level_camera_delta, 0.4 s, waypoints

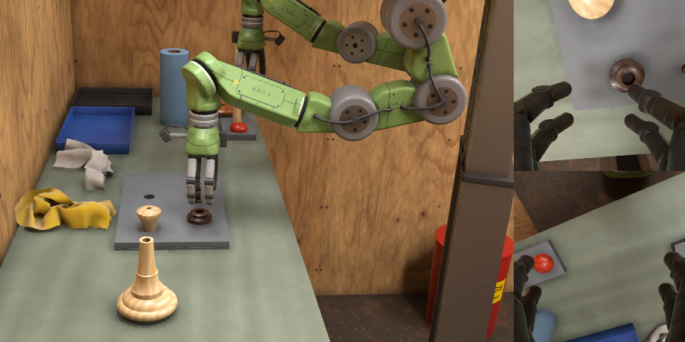R 4 518 1906, 0 100 0, -24 0 -97, 126, tips 18 -74 147, 18 74 147, -18 74 147, -18 -74 147. L -88 624 1397, 0 100 -1, 4 1 100, 56, tips 18 36 147, 18 -36 147, -18 -36 146, -18 36 147. Base. Camera 735, 2 38 93, 100 -4 0

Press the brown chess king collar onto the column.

R500500500500500500500 L509546544500509500499i500501500m500500500r500500500 B500500500
